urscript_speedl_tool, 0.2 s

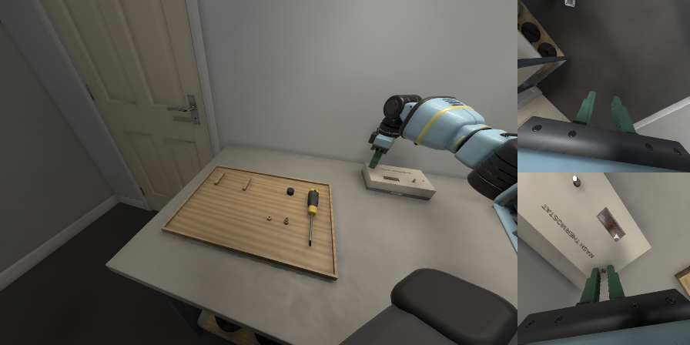R 433 356 545, -2 100 1, -69 0 -72, 14. L -650 315 35, -1 100 -1, -91 -1 -42, 30. Base. Head -25 36. Camera 420, 0 59 81, 100 0 0

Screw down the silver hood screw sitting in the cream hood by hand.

speedl(in_tool([-0.001, -0.001, -0.001, -0.01, 0.04, -2.01]), a=5) # right
rq_move(222) # right
speedl(in_tool([0.000, 0.000, 0.000, 0.00, 0.00, 0.00]), a=5) # left
rq_move(185) # left
set_base([0.000, 0.000, 0.00])
set_head([0.00, 0.00])
